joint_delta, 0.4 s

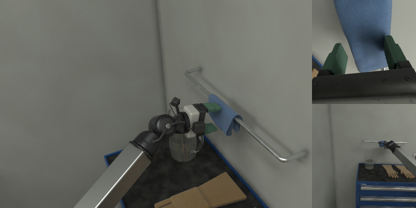R joints 23 111 216 293 -37 -38 -55, 970 -502 1271, 70 -69 -17, 12 -13 98, 70. Camera 179 -700 1873, 74 38 -55, 39 -91 -10

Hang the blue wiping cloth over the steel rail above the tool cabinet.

R499501499499500499500500
